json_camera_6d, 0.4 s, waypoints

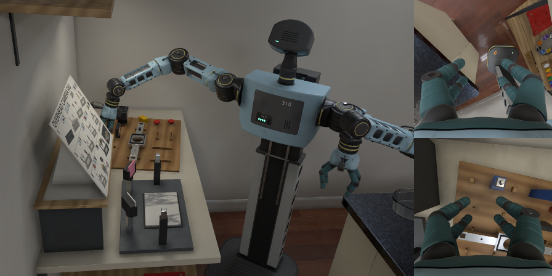R -470 -29 1793, -34 86 37, -25 -46 85, 42, tips 19 -29 131, 19 30 131, -19 29 131, -19 -29 131. L 415 154 1260, -9 88 46, -89 -28 37, 60, tips 19 38 131, 19 -38 131, -19 -37 131, -19 38 131. Base. Camera 978, 9 -88 -46
{"right": {"position": [-0.470, -0.029, 1.793], "rotation": [-0.906, -0.194, -0.376, -0.253, -0.464, 0.849], "gripper": 0.042, "thumb": [0.019, -0.029, 0.131], "index": [0.019, 0.030, 0.131], "middle": [-0.019, 0.029, 0.131], "ring": [-0.019, -0.029, 0.131]}, "left": {"position": [0.415, 0.154, 1.260], "rotation": [-0.456, 0.375, -0.807, -0.885, -0.284, 0.368], "gripper": 0.060, "thumb": [0.019, 0.038, 0.131], "index": [0.019, -0.038, 0.131], "middle": [-0.019, -0.037, 0.131], "ring": [-0.019, 0.038, 0.131]}, "base": [0.000, 0.000, 0.000]}

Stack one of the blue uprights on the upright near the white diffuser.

{"right": {"position": [-0.507, -0.034, 1.814], "rotation": [-0.931, -0.301, -0.205, -0.043, -0.469, 0.882], "gripper": 0.042, "thumb": [0.019, -0.029, 0.131], "index": [0.019, 0.030, 0.131], "middle": [-0.019, 0.029, 0.131], "ring": [-0.019, -0.029, 0.131]}, "left": {"position": [0.415, 0.154, 1.260], "rotation": [-0.456, 0.375, -0.807, -0.885, -0.284, 0.368], "gripper": 0.060, "thumb": [0.019, 0.039, 0.131], "index": [0.019, -0.037, 0.131], "middle": [-0.019, -0.038, 0.131], "ring": [-0.019, 0.038, 0.131]}, "base": [0.000, 0.000, 0.000]}
